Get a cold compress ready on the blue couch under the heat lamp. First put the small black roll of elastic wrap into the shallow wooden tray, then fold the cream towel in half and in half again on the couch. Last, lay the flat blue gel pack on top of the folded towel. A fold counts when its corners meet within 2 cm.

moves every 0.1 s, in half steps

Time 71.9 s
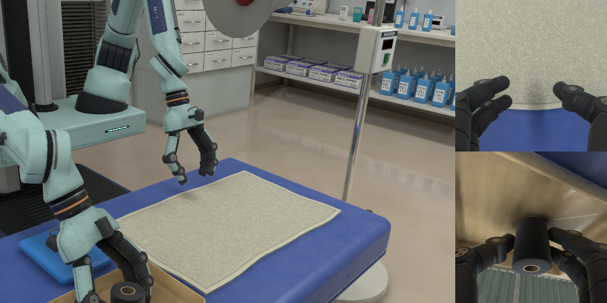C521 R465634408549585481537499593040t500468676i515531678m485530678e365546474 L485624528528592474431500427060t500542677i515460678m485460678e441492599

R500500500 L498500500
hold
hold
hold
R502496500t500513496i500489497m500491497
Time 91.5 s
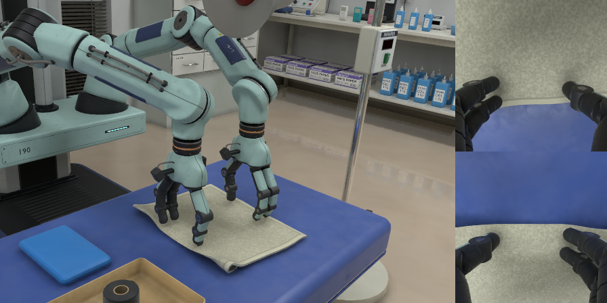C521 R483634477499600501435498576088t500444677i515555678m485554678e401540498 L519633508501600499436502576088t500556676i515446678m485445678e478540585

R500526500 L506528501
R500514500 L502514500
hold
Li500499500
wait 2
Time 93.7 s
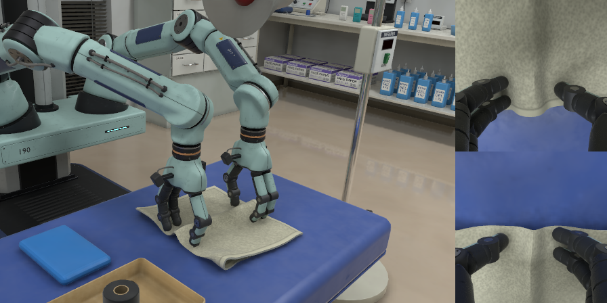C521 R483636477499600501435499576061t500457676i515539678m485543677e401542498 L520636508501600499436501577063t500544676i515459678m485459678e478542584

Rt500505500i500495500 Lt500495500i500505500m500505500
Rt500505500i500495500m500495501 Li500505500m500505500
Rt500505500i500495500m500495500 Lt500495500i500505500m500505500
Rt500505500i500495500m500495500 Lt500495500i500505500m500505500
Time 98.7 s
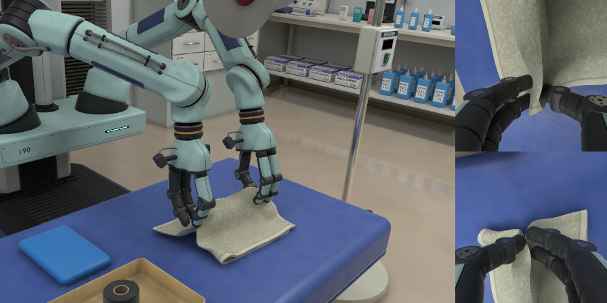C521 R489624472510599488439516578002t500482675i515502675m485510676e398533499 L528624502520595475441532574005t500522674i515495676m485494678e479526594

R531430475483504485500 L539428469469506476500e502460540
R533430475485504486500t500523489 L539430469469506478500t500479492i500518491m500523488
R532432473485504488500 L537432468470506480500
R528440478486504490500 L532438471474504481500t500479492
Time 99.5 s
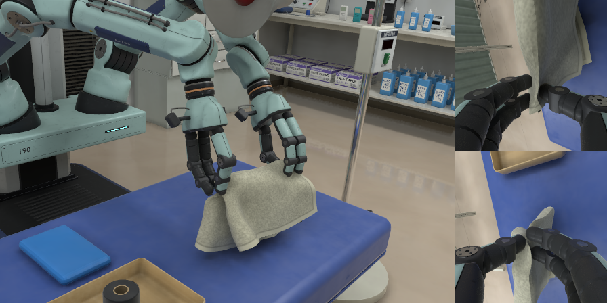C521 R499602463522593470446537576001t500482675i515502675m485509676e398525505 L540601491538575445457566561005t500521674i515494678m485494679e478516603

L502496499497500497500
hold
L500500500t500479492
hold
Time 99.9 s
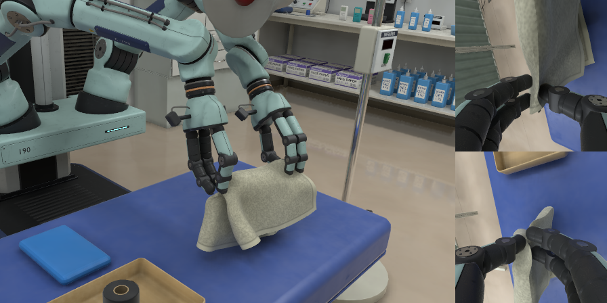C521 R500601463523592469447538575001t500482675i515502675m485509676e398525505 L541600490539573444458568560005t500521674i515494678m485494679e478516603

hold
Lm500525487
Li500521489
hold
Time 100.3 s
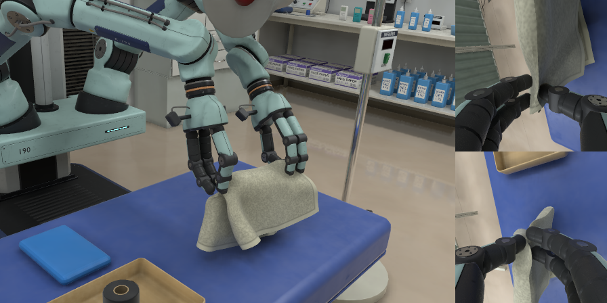C521 R500601463523592469447538575001t500482675i515502675m485509676e398525505 L541600490539573444458568560005t500521674i515494678m485493679e478516603

hold
Lt500479491
hold
hold
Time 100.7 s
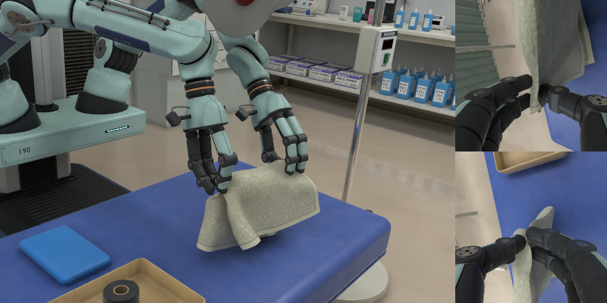C521 R500601463523592469447538575001t500482675i515502675m485509676e398525505 L541600490539573444458568560005t500521674i515494678m485494679e478516603

hold
hold
hold
hold
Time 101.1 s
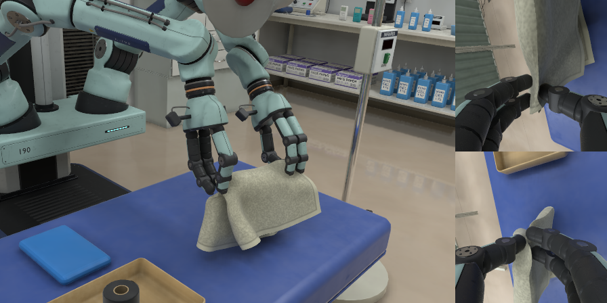C521 R500601463523592469447538575001t500482675i515502675m485509676e398525505 L541600490539573444458568560005t500521674i515494678m485494679e478516603

hold
hold
hold
hold
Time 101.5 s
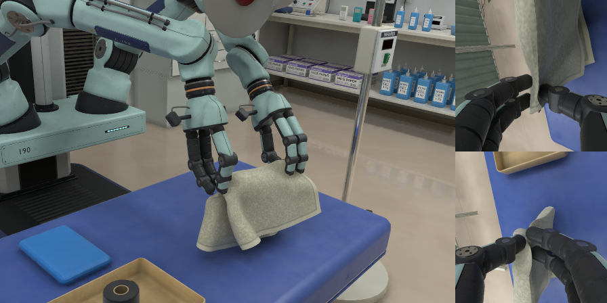C521 R500601463523592469447538575001t500482675i515502675m485509676e398525505 L541600490539573444458568560005t500521674i515494678m485494679e478516603

hold
hold
hold
hold
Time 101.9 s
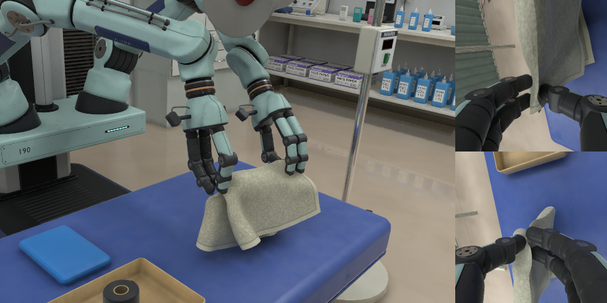C521 R500601463523592469447538575001t500482675i515502675m485509676e398525505 L541600490539573444458568560005t500521674i515494678m485494679e478516603

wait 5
R495492497 L491498502
R487484493496500501500 L479498503501498502500
R472472487492496506500 L460492504498494508500
R460464486489490512500 L444490502497488514500
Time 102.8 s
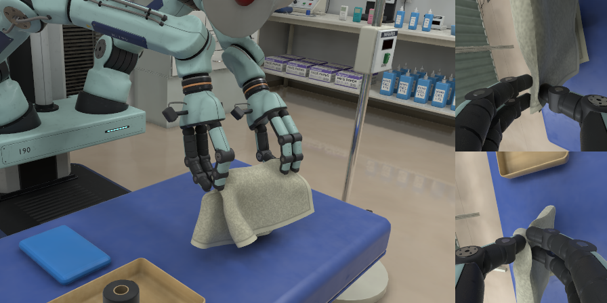C521 R497598461522592467445539574001t500482675i515502675m485509676e396522505 L537600491538574444455567559005t500521674i515494678m485494679e476513604

R448452485484484515500 L427486504493482519500
R440442483479478517500m500482492 L413486503492478523500
R438438484476478521500i500491496 L406488503491476527500
R439440487474478522500t500520490e461450517 L404492503493478529500
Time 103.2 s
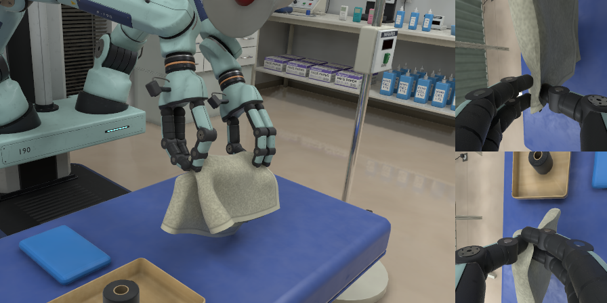C521 R485587458516589457431541559000t500485674i515496672m485509676e388512508 L520597491534576445437562547004t500521674i515495678m485494679e466504604

R444444492472480522500 L411496502492480531500
R448448493472480520500m500481492 L416496499490482531500
R457450499472482520500t500521490 L422500497490486532500
R464456503472484520500 L430502499488490532500
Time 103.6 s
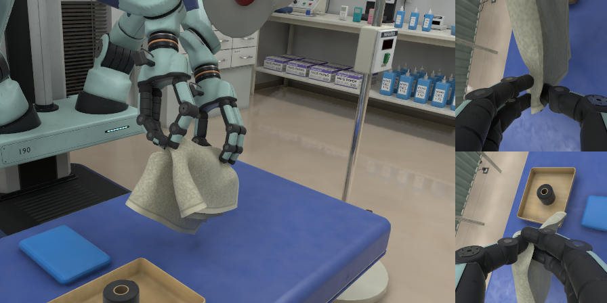C521 R474576456512581443418540540000t500485674i515495673m485508676e381502512 L501596491525579444420549534004t500521674i515495678m485494679e462500606

R471460507470486519500i500491495 L440506499488492532500
R477464511469488517500 L445510496488496532500
R483468516469488517500i500490495m500481491 L456512495488500532500t500478491
R491472520469490517500 L464514497486502531500
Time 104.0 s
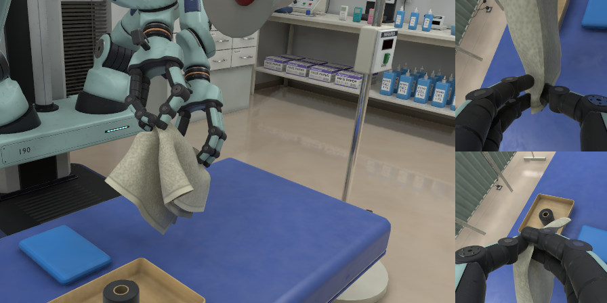C521 R469568458508569428410536523000t500485674i515495673m485508676e378496519 L490598491509578438409532527004t500521674i515496678m485494679e468501610

R498478524469492517500 L472516497484506531500
R503482528469494517500 L480518497484510531500
R511486532469496517500t500522489 L492520498484514531500
R514490534469496515500 L499520498484516529500
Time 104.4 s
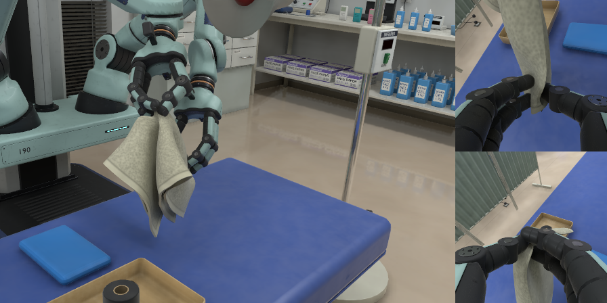C521 R469563463505552415405528511000t500485674i515495673m485508676e383494527 L484602490490572431406515530004t500522674i515496677m485495679e484513618

R520494536472498514500 L506520500483518527500
R524496535472500514500m500481492e552520540 L510520501483520525500
R527498534474502512500 L516518502484520521500
R523502531479502511500 L516516502485518519500
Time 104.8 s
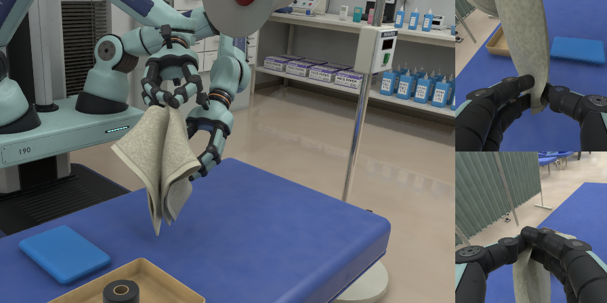C521 R474562470502536407402521506000t500485675i515495673m485507676e393497536 L485605490469561427409503541004t500522675i515496677m485495679e499536625

R520502526483502508500 L514514501488516514500
R517502521486502507500 L514514501491514510500
R511502513488500505500 L510508501494510509500
R508502510493500502500 L506504501
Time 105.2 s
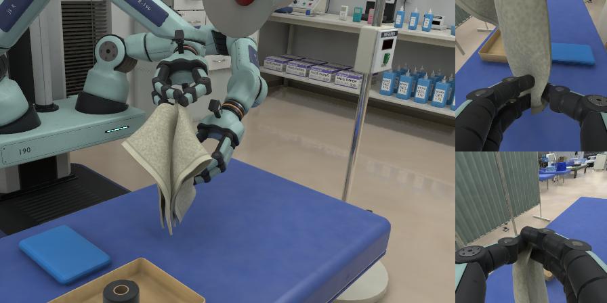C521 R478562475499526403401516505000t500485675i515495673m485507676e400501542 L487608490457553427413499550004t500522675i515497677m485496678e505550627

R503500505 L502502500497502503500
L500500500
hold
hold
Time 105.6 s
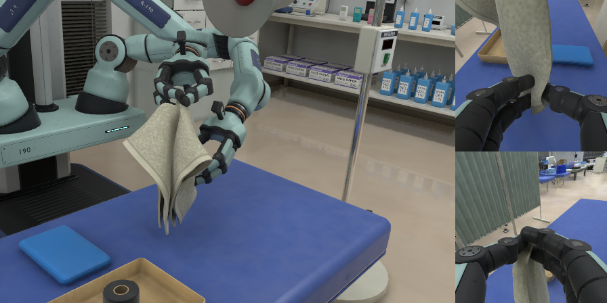C521 R478562475499525403401516505000t500485675i515495673m485507676e401501543 L487608490456552427414498551004t500522675i515497677m485496678e505552627

hold
R500500500
hold
hold
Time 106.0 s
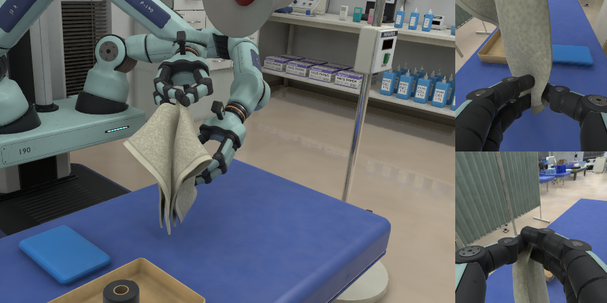C521 R478562475499525403401516505000t500485675i515495673m485507676e401502543 L487608490456552427414498551004t500522675i515497677m485496678e505552627

hold
hold
hold
hold
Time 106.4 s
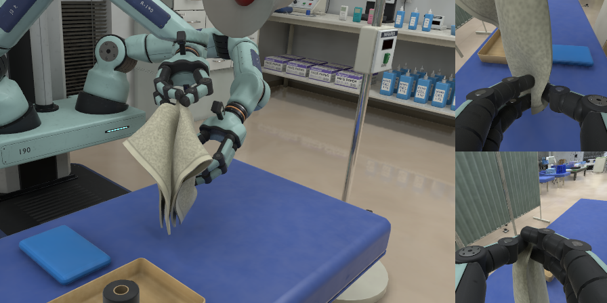C521 R478562475499525403401516505000t500485675i515495673m485507676e401502543 L487608490456552427414498551004t500522675i515497677m485496678e505552627

hold
hold
hold
hold
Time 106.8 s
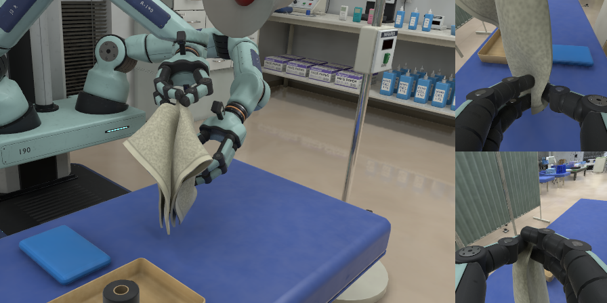C521 R478562475499525403401516505000t500485675i515495673m485507676e401502543 L487608490456552427414498551004t500522675i515497677m485496678e505552627

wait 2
L498500500i500518490m500522488
Lt500484494i500507495m500510493
L497502497t500497499i500489499m500491498
L495504497t500505502i500478501m500479500
L493504496t500507502i500478501m500479500
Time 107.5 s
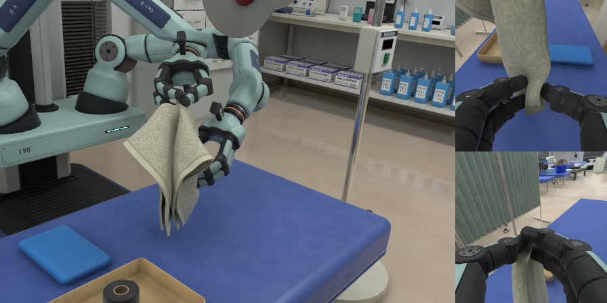C521 R478562475499525403401516505000t500485675i515495673m485507676e401502543 L487609490456552427414498551019t500524676i515482677m485482678e505553627

L493502496t500508502i500482501m500482500
L493502496t500503500i500494500m500493500
L493504496m500499500
L496502499t500498499i500501500m500500501
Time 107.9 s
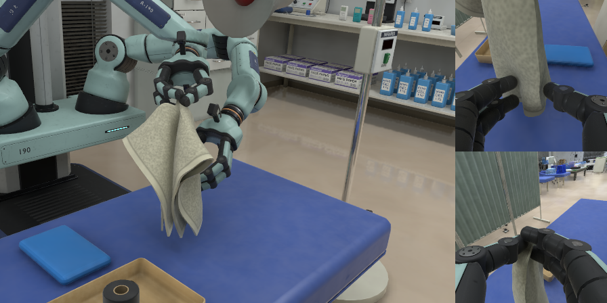C521 R478562475499525403401516505000t500485675i515495673m485507676e401502543 L485609489456552427414498551034t500529676i515472678m485472678e505553626

Lt500493498i500504499m500504499
Lt500488497i500508498m500508498
Lt500487496i500510497m500510497
Lt500492498i500507499
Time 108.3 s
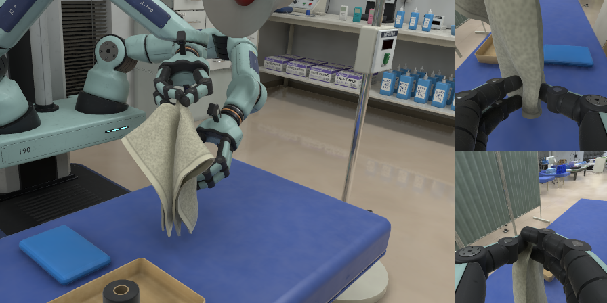C521 R478562475499525403401516505000t500485675i515495673m485507676e401502543 L485609489456552427414498551015t500517673i515480676m485479676e505553626

Lt500498500i500503500m500502500
Lt500502502i500500501m500500501
Lt500503502i500499501m500499501
Li500499501
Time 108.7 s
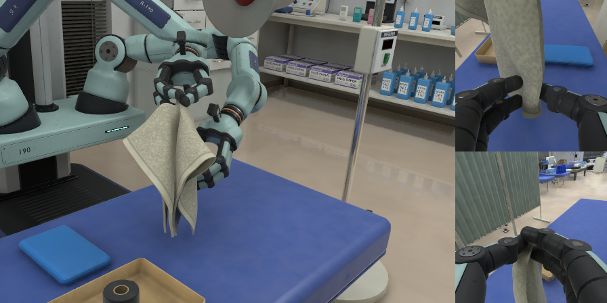C521 R478562475499525403401516505000t500485675i515495673m485507676e401502543 L485609489456552427414498551017t500519675i515479677m485478677e505553626

Lt500502501i500499501
Lm500499501
hold
Lt500501501i500499500
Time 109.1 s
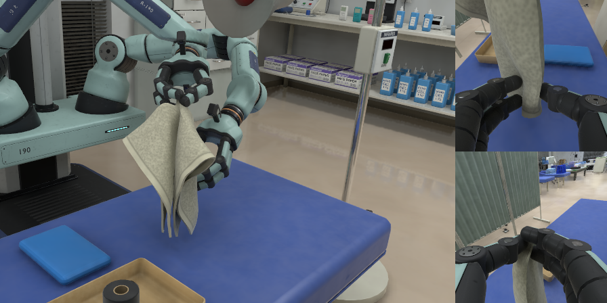C521 R478562475499525403401516505000t500485675i515495673m485507676e401502543 L485609489456552427414498551020t500520676i515478678m485477678e505553626

hold
hold
hold
hold
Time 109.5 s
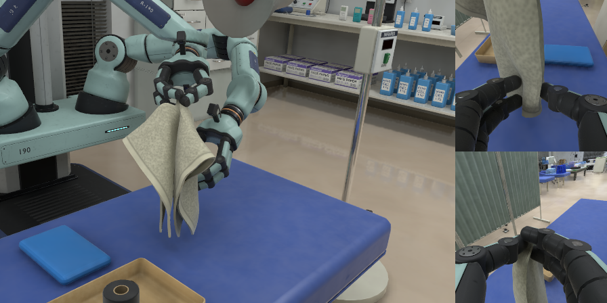C521 R478562475499525403401516505000t500485675i515495673m485507676e401502543 L485609489456552427414498551021t500521676i515478678m485477678e505553626

hold
hold
hold
hold
hold
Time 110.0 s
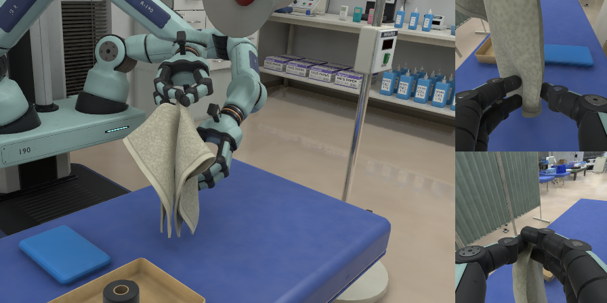C521 R478562475499525403401516505000t500485675i515495673m485507676e401502543 L485609489456552427414498551021t500521676i515478678m485477678e505553626

hold
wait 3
Lt500504500i500497500m500497500
Lt500514501i500487501m500487501
Lt500525501i500478501m500478501
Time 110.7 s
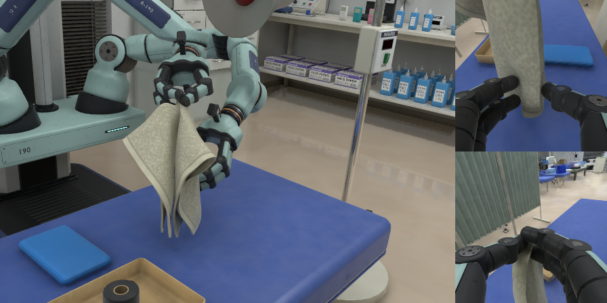C521 R478562475499525403401516505000t500485675i515495673m485507676e401502543 L485609489456552427414498551037t500529677i515471678m485470678e505553626

Lt500524500i500478500m500479500
Lm500486499
hold
hold
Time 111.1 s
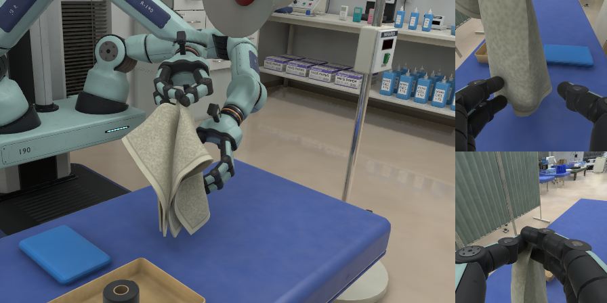C521 R478562475499525403401516505000t500485675i515495673m485507676e401502543 L485609489456552427414498551074t500549677i515452678m485453678e505553626

Lm500499500
hold
hold
hold
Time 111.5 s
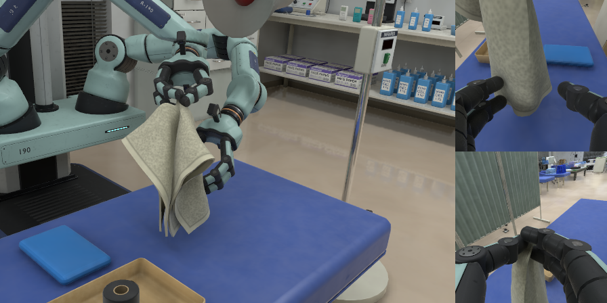C521 R478562475499525403401516505000t500485675i515495673m485507676e401502543 L485609489456552427414498551075t500550677i515452678m485452678e505553626

hold
hold
hold
hold
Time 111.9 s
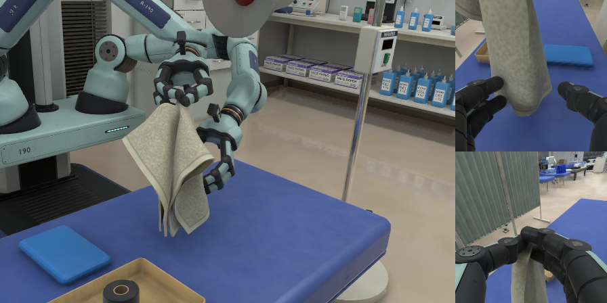C521 R478562475499525403401516505000t500485675i515495673m485507676e401502543 L485609489456552427414498551075t500550677i515452678m485452678e505553626

hold
hold
hold
hold
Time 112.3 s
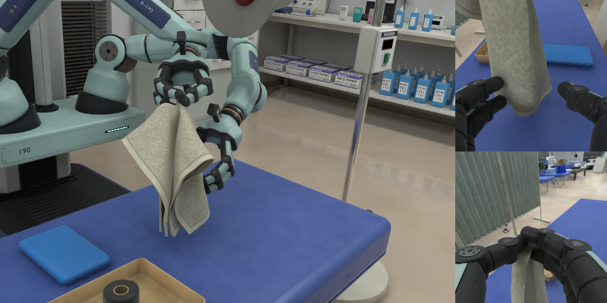C521 R478562475499525403401516505000t500485675i515495673m485507676e401502543 L485609489456552427414498551075t500550677i515452678m485452678e505553626

hold
hold
hold
hold
L503496505
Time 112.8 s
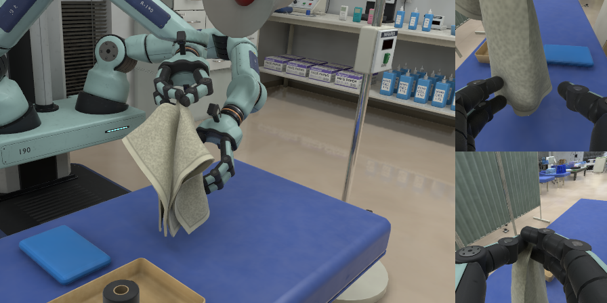C521 R478562475499525403401516505000t500485675i515495673m485507676e401502543 L485609489456552427414498551075t500550677i515452678m485452678e505553626

L515480529t500496500i500504500m500504500
R499500504 L531462555t500493500i500507500m500507500
R494500523500496502500 L541458576502498499500t500490500i500510500m500510500
R491502545500490502500 L541466585504496499500t500489500i500511500m500511500
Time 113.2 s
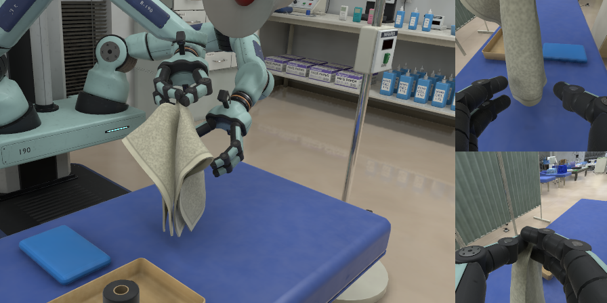C521 R478563478501525403401515503000t500485675i515495673m485507676e401501543 L492602501457553427413498549060t500542677i515459678m485460678e506548636

R488502557500488500500 L534478593509494498500t500496500i500503500m500503500
R487502559500488500500 L533492597511490499500t500487497i500510498m500510498
R487504559500490500500e483482512 L531500599511488497500t500498500i500502500m500502500
R487502559500490500500 L530504600511488497500t500497500i500502500m500502500
